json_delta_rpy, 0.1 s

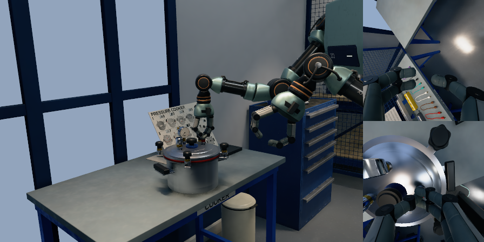R 597 -214 204, 1 0 -100, -88 -48 -1, 0, tips 0 -10 142, 12 -8 141, -12 -8 141. L 439 282 317, 58 0 -81, -81 0 -58, 25, tips 0 22 130, 12 -20 131, -12 -20 130. Base. Camera 598 1138 556, 7 -98 -20, -100 -6 -4

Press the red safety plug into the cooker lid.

{"right": {"position": {"x": 0.6, "y": 0.2, "z": -0.3}, "rotation": {"roll": 0.1, "pitch": 0.1, "yaw": 0.1}}, "left": {"position": {"x": 0.3, "y": 0.1, "z": -0.2}}}
